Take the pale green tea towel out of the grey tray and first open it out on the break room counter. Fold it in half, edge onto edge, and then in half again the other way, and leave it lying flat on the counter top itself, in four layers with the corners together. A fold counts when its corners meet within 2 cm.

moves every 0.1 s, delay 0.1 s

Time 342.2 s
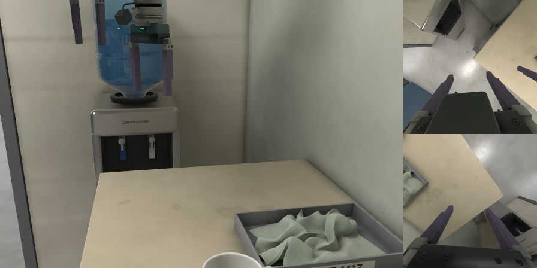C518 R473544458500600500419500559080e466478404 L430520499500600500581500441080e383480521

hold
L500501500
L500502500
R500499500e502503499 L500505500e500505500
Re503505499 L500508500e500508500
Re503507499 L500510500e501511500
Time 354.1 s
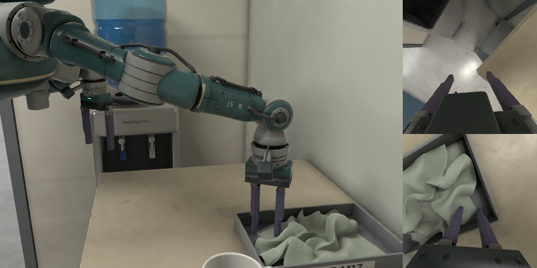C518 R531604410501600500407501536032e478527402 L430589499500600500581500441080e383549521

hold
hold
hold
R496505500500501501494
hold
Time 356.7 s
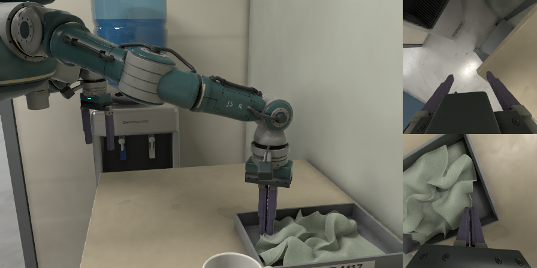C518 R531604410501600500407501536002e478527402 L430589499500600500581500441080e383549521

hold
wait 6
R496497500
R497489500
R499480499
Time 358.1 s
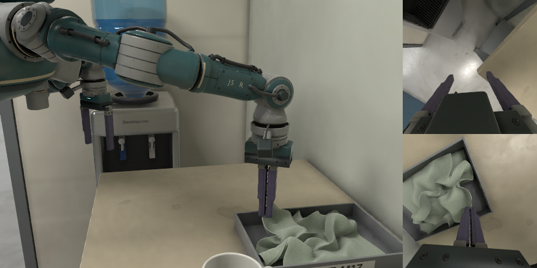C518 R530591411501600500406500535002e477519398 L430589499500600500581500441080e383549521

R500466499
R499466499
R499467500
R500469500
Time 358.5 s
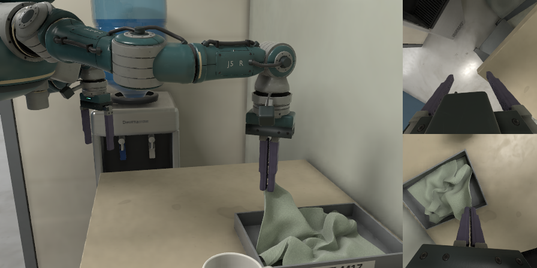C518 R530578410501600500407500536002e476519396 L430589499500600500581500441080e383549521

R500471500
R500475500
R500480500
R500488500
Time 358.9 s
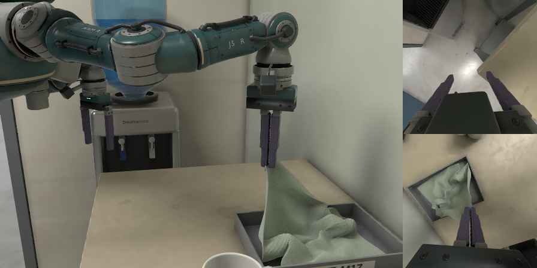C518 R530567410500600500407500536002e477517397 L430589499500600500581500441080e383549521

R500495500
hold
hold
hold
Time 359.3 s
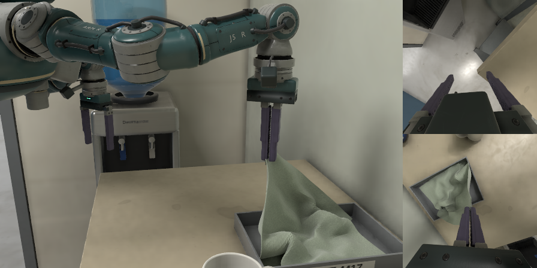C518 R530566410500600500407500536002e477517397 L430589499500600500581500441080e383549521

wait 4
R500498500 L500498500
R500494500e500493500 L500494500e500494500
R500489500e500487500 L500489500e500488500
R500484500e500483500 L500484500e499483500
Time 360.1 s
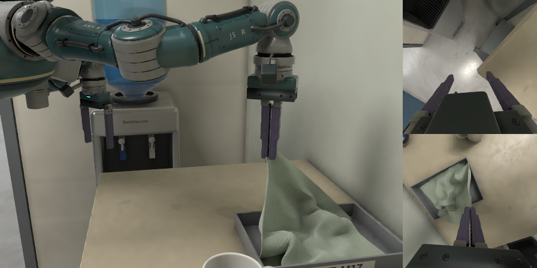C518 R530564410500600500407500536002e477514397 L430587499500600500581500441080e383547521

R499480500e500480500 L500481500e500480500
R500476500e500477500 L500476500e501477500
R500472500e501475501 L500472500e502475500
R500472500e501476501 L500472500e501475500
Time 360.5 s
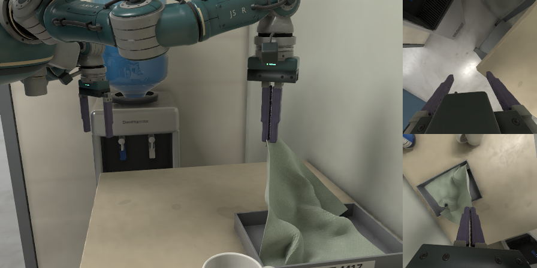C518 R530554410500600500407500536002e477505397 L430578499500600500581500441080e383538521

R500474500e501476501 L500474500e501475500
R500477500e500476500 L500477500e500476500
R500477500e500476500 L500477500e500477500
R500477500e500476500 L500477500e500477500
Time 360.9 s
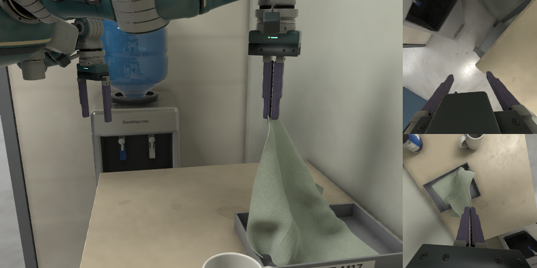C518 R530544410500600500407500536002e477496398 L430567499500600500581500441080e383528521

R499477500e500477500 L500477500e500477501
R500478500e500477500 L500478501e500478500
R500477500e500477500 L500477501e500477500
R500476500e500476501 L500476500e500476500
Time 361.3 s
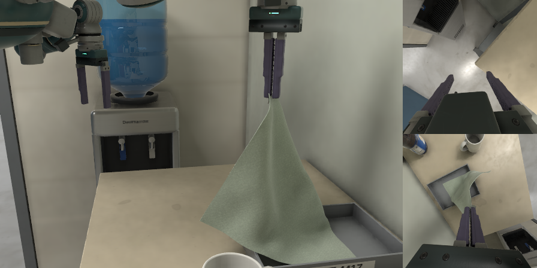C518 R530535410500600500407500536002e477486397 L430558499500600500581500441080e383519521

R500475500e500476500 L500475500e500475501
R500478500e500477500 L500478500e500477500
R500478500e500477500 L500478500e500478500
R500477500e500478500 L500478500e500478500
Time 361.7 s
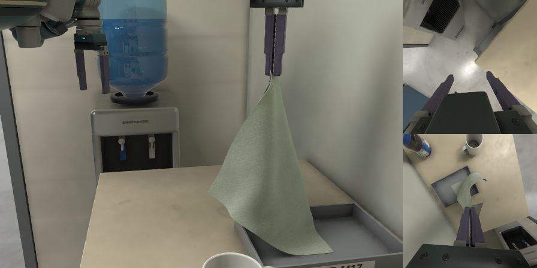C518 R530525410500600500407500536002e477477397 L430549499500600500581500441080e383509522

R500478500e500478500 L500478500e500479499
R500478500e500477500 L500478500e500478500
R500478500e500478500 L500478500e500478500
R500478500e500478500 L500478500e500478500
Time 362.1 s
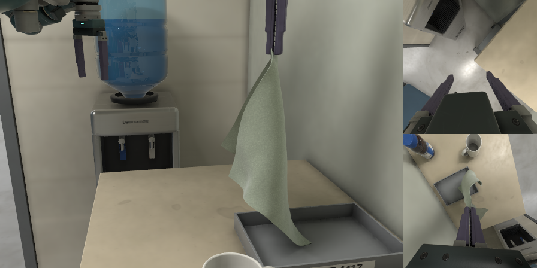C518 R530516410500600500407500536002e477468398 L430540499500600500581500441080e383500522

R499478500e500478500 L500478500e500478500
R500479500e500478500 L500479500e500479500
R500479500e500479501 L500479500e500479500
R500479500e500479501 L500479500e500479499
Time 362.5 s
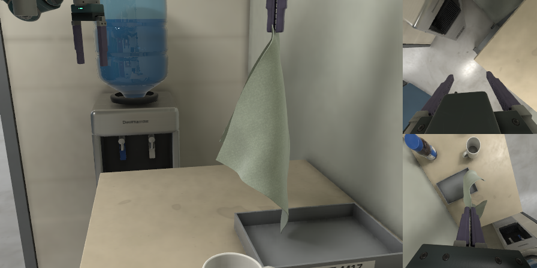C518 R530508410500600500407500536002e477459397 L430531499500600500581500441080e383492522

R500481500e500479500 L500481500e499479499
R500485500e499479499 L500485500e498480500
R500490500e500485499 L500490500e498486500
R500494500 L500495500
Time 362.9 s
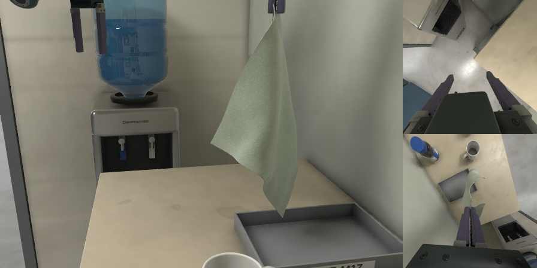C518 R530501410500600500407500536002e477452397 L430525499500600500581500441080e383484521

hold
hold
hold
hold
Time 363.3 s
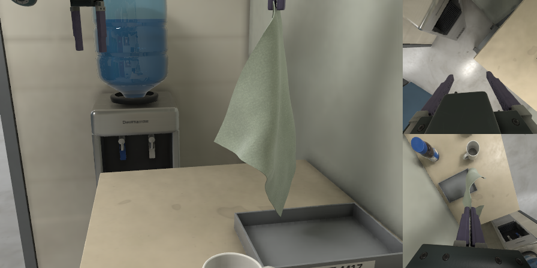C518 R530501410500600500407500536002e477452397 L430525499500600500581500441080e383484521

hold
hold
hold
hold
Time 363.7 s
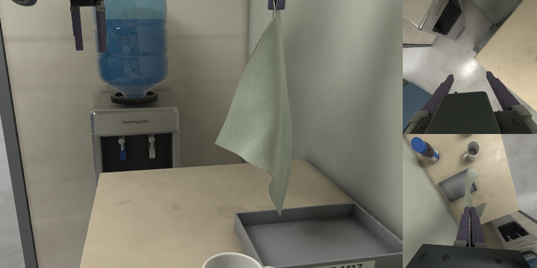C518 R530501410500600500407500536002e477452397 L430525499500600500581500441080e383484521

hold
hold
hold
hold
